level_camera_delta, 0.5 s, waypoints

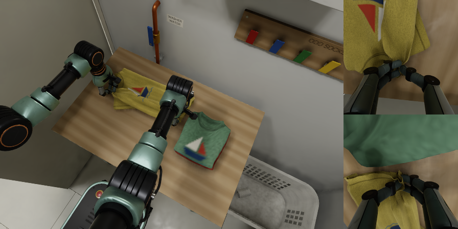R 33 780 329, 0 100 0, -56 0 -83, 0, tips 0 -6 142, 12 7 144, -12 8 144. L -249 775 455, 5 100 2, -43 3 -90, 0, tips 0 6 142, 12 -6 144, -12 -8 144. Base. Camera 1608, 2 91 40, 100 -2 0

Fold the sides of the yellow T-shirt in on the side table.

R505480510t500521487i500482491m500483491 L500499500t500481488i500516491m500517491 B500500500
